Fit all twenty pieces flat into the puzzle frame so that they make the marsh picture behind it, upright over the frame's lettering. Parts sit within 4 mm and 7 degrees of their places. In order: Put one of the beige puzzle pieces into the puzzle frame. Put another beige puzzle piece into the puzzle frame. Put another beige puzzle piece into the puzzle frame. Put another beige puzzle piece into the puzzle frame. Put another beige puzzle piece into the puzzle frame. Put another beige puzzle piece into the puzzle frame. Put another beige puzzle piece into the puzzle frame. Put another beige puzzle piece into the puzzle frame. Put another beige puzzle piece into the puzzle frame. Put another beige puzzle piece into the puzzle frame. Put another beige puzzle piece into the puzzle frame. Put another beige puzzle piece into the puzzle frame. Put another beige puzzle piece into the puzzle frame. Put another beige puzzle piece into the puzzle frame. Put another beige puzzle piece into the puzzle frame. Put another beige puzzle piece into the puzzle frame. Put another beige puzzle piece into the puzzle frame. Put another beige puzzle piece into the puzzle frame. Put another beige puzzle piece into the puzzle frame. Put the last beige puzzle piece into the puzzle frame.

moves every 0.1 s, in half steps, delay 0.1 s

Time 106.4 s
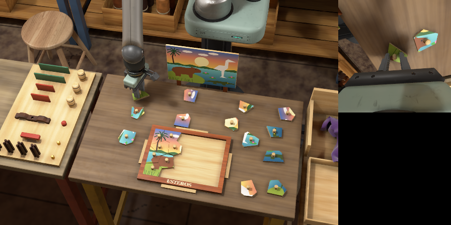C555 R451871538499600500454500411027e464736586

R501504498500500500496
hold
R502504501500500500496
hold
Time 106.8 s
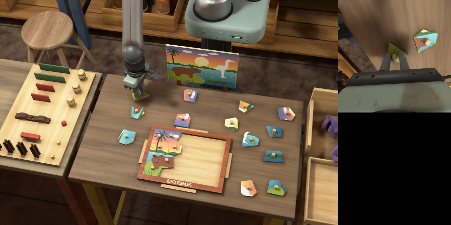C555 R451871538499600500454500411020e464736586

R502504501500500500496
hold
R501504498500500500496
hold
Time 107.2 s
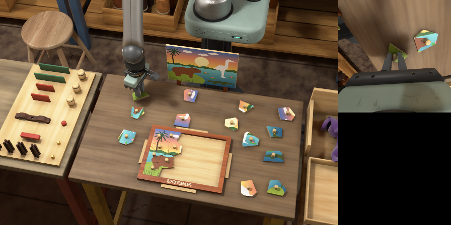C555 R451871538499600500454500411012e464736586

R498504499500500500497
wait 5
R498502499
R498498499
R498486499
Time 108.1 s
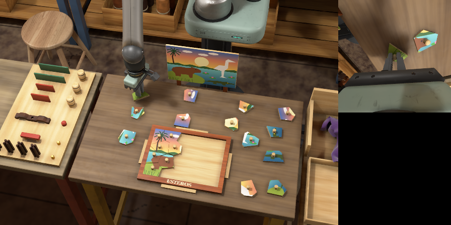C555 R451871538499600500454500411011e464736586

R500472500
R503462499
R504460491500502500500
R510466472500506500500
